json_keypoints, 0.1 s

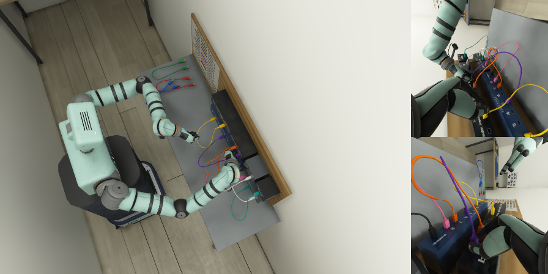R 643 -271 1092, 64 2 -77, -7 100 -3, 2, tips 16 30 104, 14 51 105, 5 38 53. L 502 -94 1123, 66 26 -70, -36 93 0, 0, tips 13 -32 104, 14 -47 106, 5 -36 63. Base. Camera 288 -607 2576, 16 31 -94, 91 -42 2
{"right": {"points": [566.3, -273.1, 1184.1, 644.1, -281.4, 1092.5, 642.6, -259.8, 1091.8], "thumb": [16.2, 30.0, 103.9], "index": [13.7, 50.6, 105.0], "middle": [5.5, 38.1, 52.7]}, "left": {"points": [422.2, -125.0, 1207.1, 497.9, -84.5, 1122.7, 505.1, -103.1, 1122.6], "thumb": [12.8, -32.1, 104.4], "index": [13.5, -46.8, 105.7], "middle": [5.5, -36.3, 62.6]}, "base": [0.0, 0.0, 0.000]}

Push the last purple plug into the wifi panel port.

{"right": {"points": [578.1, -272.7, 1183.5, 655.9, -280.4, 1091.9, 654.6, -260.5, 1091.3], "thumb": [16.1, 59.1, 88.2], "index": [19.1, 20.3, 87.9], "middle": [5.5, 38.2, 52.7]}, "left": {"points": [424.0, -125.1, 1206.4, 499.6, -84.5, 1121.8, 506.8, -103.2, 1121.7], "thumb": [13.0, -32.0, 104.5], "index": [14.0, -46.7, 105.8], "middle": [5.5, -36.3, 62.9]}, "base": [-0.2, 0.0, 0.000]}
